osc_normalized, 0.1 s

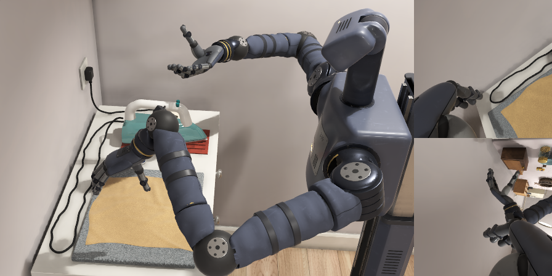R 494 -207 1231, 65 36 67, 18 78 -60, 96, tips 15 -12 123, 21 106 124, 4 106 125, -13 107 122, -28 104 102. L 601 108 1006, 0 0 -100, -100 0 0, 96, tips 15 12 123, 21 -106 124, 4 -106 125, -13 -107 122, -28 -104 102. Camera 358 1128 1889, 3 -81 -58, -100 -6 3

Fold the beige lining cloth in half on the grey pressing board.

[0.065, -0.024, -0.035, 0.341, 0.228, 0.013, -1.00, 0.000, 0.000, 0.000, 0.000, 0.000, 0.000, 0.000, 0.000, 0.000, 0.000, 0.000, 0.000, 0.000, 0.000, 0.000, 0.000, 0.000, 0.000, 0.000, 0.000, 0.000, -1.00, 0.000, 0.000, 0.000, 0.000, 0.000, 0.000, 0.000, 0.000, 0.000, 0.000, 0.000, 0.000, 0.000, 0.000, 0.000]
